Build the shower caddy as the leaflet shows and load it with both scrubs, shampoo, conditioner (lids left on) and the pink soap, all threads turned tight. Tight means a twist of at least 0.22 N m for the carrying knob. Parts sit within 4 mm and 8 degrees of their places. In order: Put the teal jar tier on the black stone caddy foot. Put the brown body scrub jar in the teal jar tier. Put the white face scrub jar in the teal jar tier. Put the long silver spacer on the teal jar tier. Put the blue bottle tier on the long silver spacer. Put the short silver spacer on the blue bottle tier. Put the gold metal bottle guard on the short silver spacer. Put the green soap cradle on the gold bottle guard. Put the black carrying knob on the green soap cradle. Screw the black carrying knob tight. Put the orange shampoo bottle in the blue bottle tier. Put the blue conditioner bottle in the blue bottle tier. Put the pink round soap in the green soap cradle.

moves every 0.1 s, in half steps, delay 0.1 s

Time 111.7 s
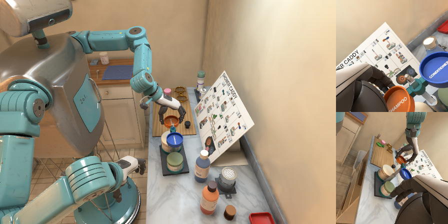C541 R467632326500600500545500589086t515497624i522597625m504597625e401622291 L500646404501600497401501487059t515492624i521419625m504418625e462582473

L500558500
L500548500
L500536500
L500526500t501477497i499514498m500509498
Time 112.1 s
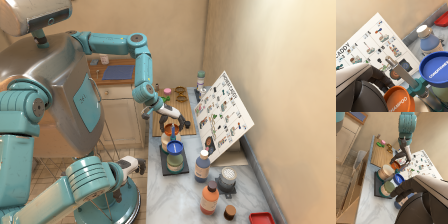C541 R467632326500600500545500589086t515497624i522597625m504597625e401622291 L500656404501600497401501487059t515492624i521419625m504418625e462587472

L500512500t500492500i500505500m500503500
Lt500501500i500499500m500499500e500510500
Lt500501500
Lt500501500i500498500m500498500
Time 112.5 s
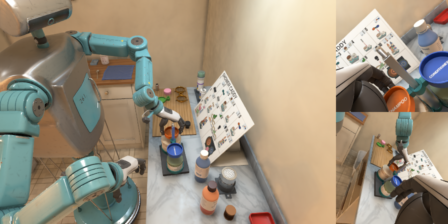C541 R467632325500600500545500589086t515497624i522597625m504597625e401622291 L500660404501600497401501487061t515494624i521418626m504417625e461590472

Lt500502500i500498500m500498500
L500500500t500504500i500493500m500494500
Lt500507500i500490500m500490500
Lt500505500
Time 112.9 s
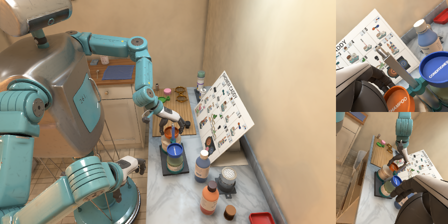C541 R467632325500600500545500589086t515497624i522597625m504597625e401622291 L500660404501600497401501487070t515497624i521412626m504413625e461591472

Lt500502500
hold
hold
L500480500
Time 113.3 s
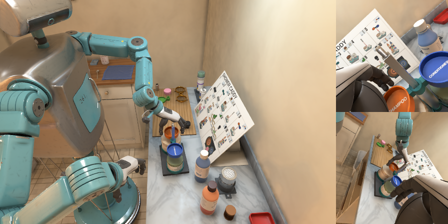C541 R467632325500600500545500589086t515497624i522597625m504597625e401622291 L500660404501600497401501487080t515501624i521406626m504406625e461591472

L500456500
L500434500
L500420500t500497500i500502500m500503500
L500410500t500491500i500508500m500508500e500446506
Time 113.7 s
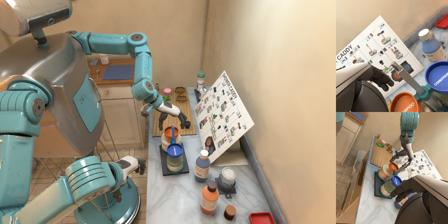C541 R467632325500600500545500589086t515497624i522597625m504597625e401622291 L500650404501600497401501487079t515501624i521406626m504406625e462587473

L500408500t500488500i500511500m500512500e499442506
L500408500502500500500t500488500i500511500m500512500
L500410500t500489500i500511500m500512500
L500422500t500491500i500506500m500505500
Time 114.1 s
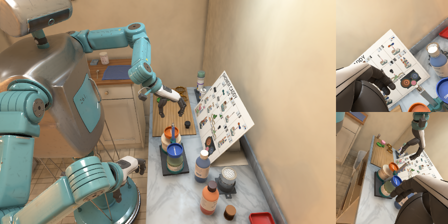C541 R467632325500600500545500589086t515497624i522597625m504597625e401622291 L500631404501600497401501487054t515488624i521418626m504419625e461576474

L500438500t500498500i500505500m500505500
L500466500t500498500i500504500m500503500
L500488500i500503500m500501500
Lt500489498i500508499m500504499
